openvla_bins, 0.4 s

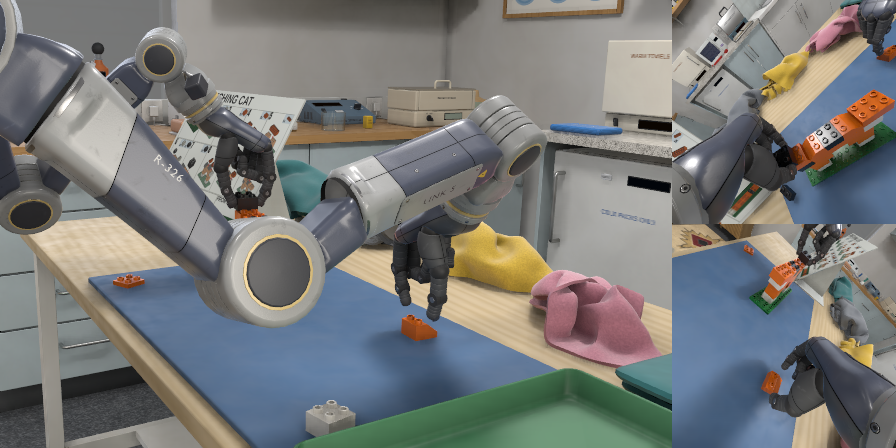R 100 93 913, -2 98 21, -48 -19 86, 25, tips 15 19 125, 15 75 126, 7 43 75, -10 40 66, -21 39 59. L -133 -38 1126, -1 97 23, -93 7 -35, 15, tips 15 -26 124, 15 -68 125, 6 -45 63, -10 -43 56, -22 -42 51. Base. Camera 338, 2 -98 -22

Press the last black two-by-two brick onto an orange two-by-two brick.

128 128 128 128 128 128 67 128 128 128 128 128 128 128 128 128 128 128 128 128 128 128 128 131 128 128 128 128 2 128 128 128 128 128 128 128 128 128 128 128 128 128 128 128 128 128 128
